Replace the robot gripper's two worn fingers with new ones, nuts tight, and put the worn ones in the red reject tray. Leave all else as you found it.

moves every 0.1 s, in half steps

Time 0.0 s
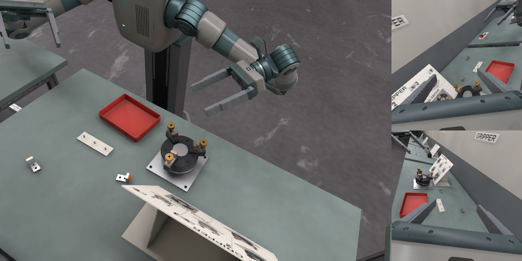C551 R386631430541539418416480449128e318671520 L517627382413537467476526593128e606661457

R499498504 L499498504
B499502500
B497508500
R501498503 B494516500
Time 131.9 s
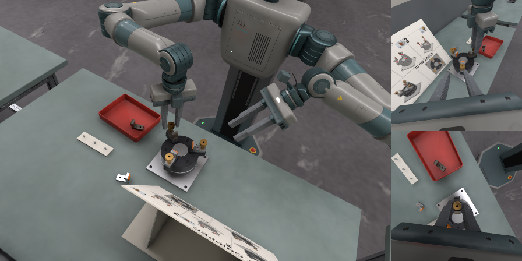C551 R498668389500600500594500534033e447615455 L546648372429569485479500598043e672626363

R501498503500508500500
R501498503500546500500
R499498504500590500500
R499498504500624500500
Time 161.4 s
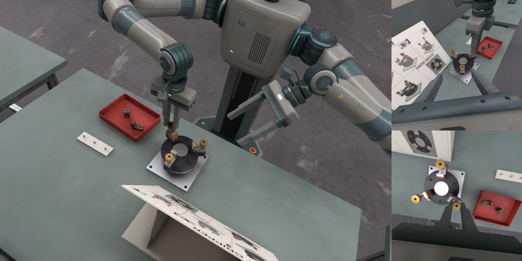C551 R499668389500600500417500556024e447602457 L546645372429569485478499598090e670630362

R500504504501648498500
R500502504501648498500
R500502504500648500500
R500500504500650500500
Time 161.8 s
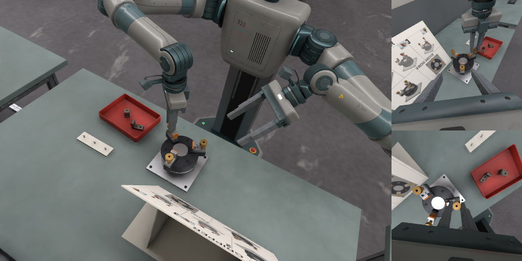C551 R499668389500600500485500599024e448598458 L546645372429569485478499598090e670630362

R500500504500642500500
R500498504500604500500
hold
hold
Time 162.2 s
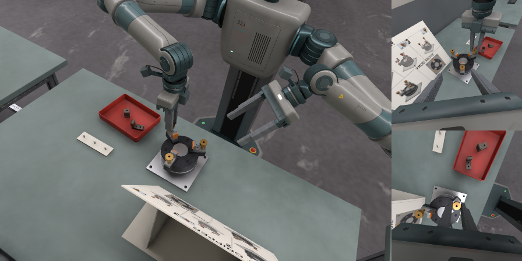C551 R499668389500600500539500592024e448596458 L546645372429569485478499598090e670630362

hold
hold
hold
R500498504500500500510
R500498504500500500509
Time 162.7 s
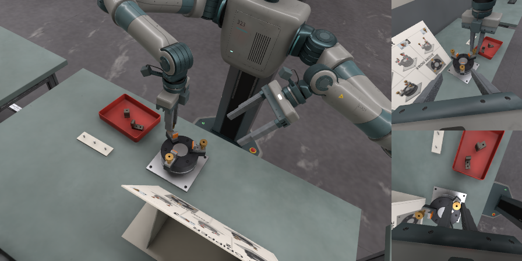C551 R499668390500600500540500592032e448595458 L546645372429569485478499598090e670630362

hold
hold
R499500502498476499500
R499500502498432499500e499510497
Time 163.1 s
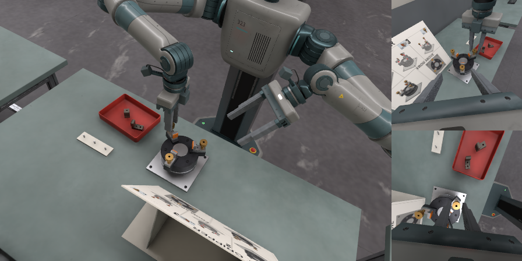C551 R499668390500600500538500593033e448595458 L546645372429569485478499598090e670630362

R499500502500390500500
R499498502500366500500
R499500502500356500500
R499500502500354500500
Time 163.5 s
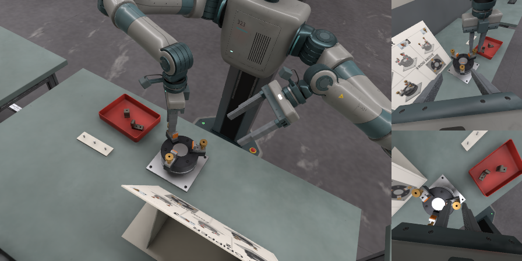C551 R499668389500600500472500596033e448598458 L546645372429569485478499598090e670630362

R499500502500352500500
R499498502500352500500
R499500502498352499500e497520497
R499500504498352499500
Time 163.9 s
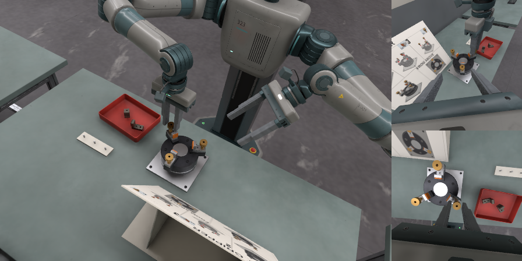C551 R499668389500600500410500544033e447602457 L546645372429569485478499598090e670630362

R499498504498352499500
R499500504499352502500
R499498502499352502500
R499498502499352502500
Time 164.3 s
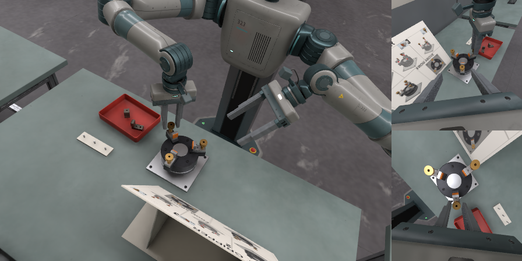C551 R499668389500600500407500463033e447605457 L546645372429569485478499598090e670630362

R501498503500352500500
R500498504500352500500
R499500504500352500500e501512496
R499498502500352500500
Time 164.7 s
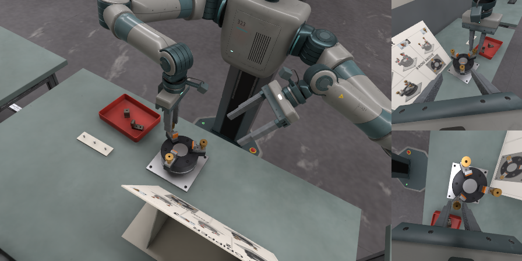C551 R499668389500600500466500406033e446608457 L546645372429569485478499598090e670630362

R499498502500354500500
R499498502500354500500
R499500504500352500500
R500500504500352500500
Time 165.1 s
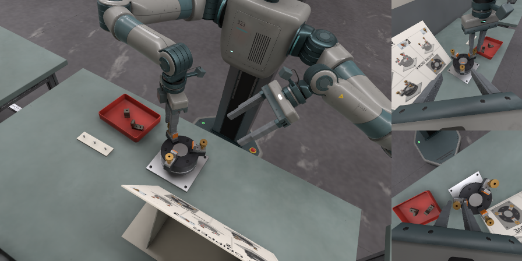C551 R499668389500600500546500411033e446610456 L546645372429569485478499598090e670630362

R501498503499352502500
R501498503499352502500
R499498502499352502500e501506498
R499498504500352500500
